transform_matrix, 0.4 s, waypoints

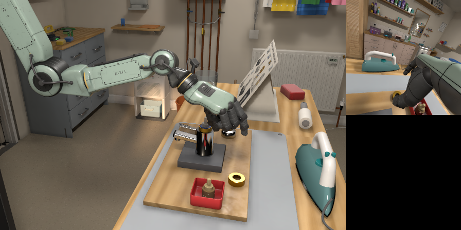R 734 -138 177, 37 7 -93, 67 -71 22, 51, tips 19 8 149, 20 104 150, 8 53 89, -13 48 80. Base. Camera 521 -963 607, 6 91 -42, 100 -6 0
matrix: 0.641 0.671 0.372 0.734 0.702 -0.709 0.068 -0.138 0.309 0.218 -0.926 0.177; gripper: 0.051; thumb: 0.019 0.008 0.149; index: 0.020 0.104 0.150; middle: 0.008 0.053 0.089; ring: -0.013 0.048 0.080
base: 0.000 0.000 0.000

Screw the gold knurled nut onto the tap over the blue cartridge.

matrix: 0.363 0.913 0.189 0.746 0.921 -0.382 0.077 -0.157 0.142 0.146 -0.979 0.145; middle: 0.008 0.052 0.089
